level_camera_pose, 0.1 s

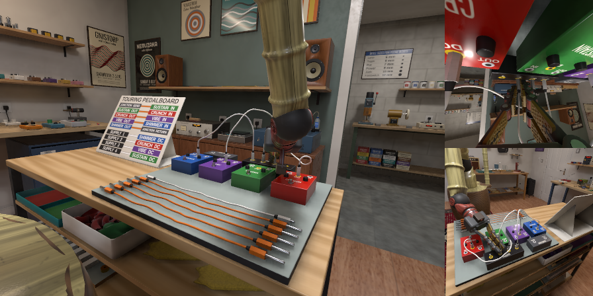R 181 165 720, 12 47 88, -99 0 13, 8. Camera 253, 1 20 98, 100 -4 0
R545541430512547588401500513008

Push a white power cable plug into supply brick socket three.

R545541430512547588401500513023
